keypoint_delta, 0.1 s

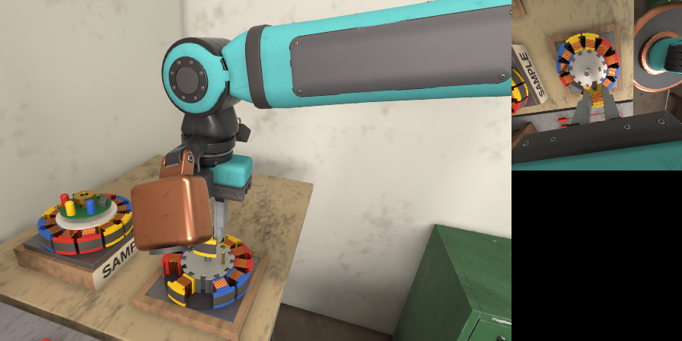R -53 272 367, 0 100 0, 97 0 -23, 20. Base. Camera 408, 3 42 91, 100 -6 0

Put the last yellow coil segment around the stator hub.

R495522481519499493480499508 B500500500
